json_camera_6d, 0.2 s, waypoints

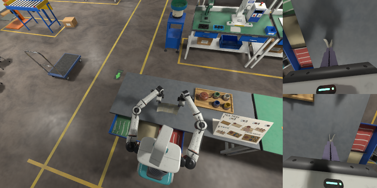R 418 129 1399, 4 50 87, -27 84 -47, 3. L 210 92 1443, 12 52 84, 27 -83 48, 3. Base. Camera 2284, -8 -51 -85
{"right": {"position": [0.418, 0.129, 1.399], "rotation": [0.962, 0.216, -0.169, -0.271, 0.841, -0.469], "gripper": 0.003}, "left": {"position": [0.210, 0.092, 1.443], "rotation": [-0.954, -0.170, 0.247, 0.272, -0.835, 0.479], "gripper": 0.003}, "base": [0.000, 0.000, 0.000]}

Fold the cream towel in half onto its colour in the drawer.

{"right": {"position": [0.413, 0.138, 1.384], "rotation": [0.962, 0.217, -0.168, -0.272, 0.838, -0.473], "gripper": 0.002}, "left": {"position": [0.203, 0.101, 1.428], "rotation": [-0.954, -0.168, 0.249, 0.273, -0.832, 0.483], "gripper": 0.001}, "base": [0.000, 0.000, 0.000]}
